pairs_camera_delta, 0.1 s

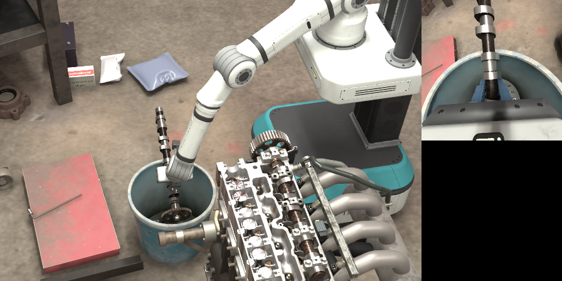R -136 125 2354, -20 19 96, 97 -8 21, 25. Camera 2031, 3 -69 -72

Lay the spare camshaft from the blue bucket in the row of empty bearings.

position x=+1 y=-15 z=-17 rotation rx=+1.3 ry=-0.2 rz=+0.3 grip=-25
